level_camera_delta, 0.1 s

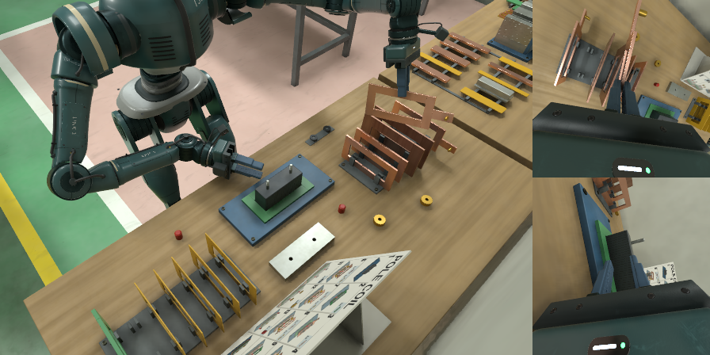R -12 808 682, 95 10 -30, 8 -99 -9, 30. L 355 636 803, 17 91 -39, -59 -23 -78, 5. Base. Camera 868, 1 78 63, 100 -1 0

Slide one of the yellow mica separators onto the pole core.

R480478484520515499492 L443516476474482502495
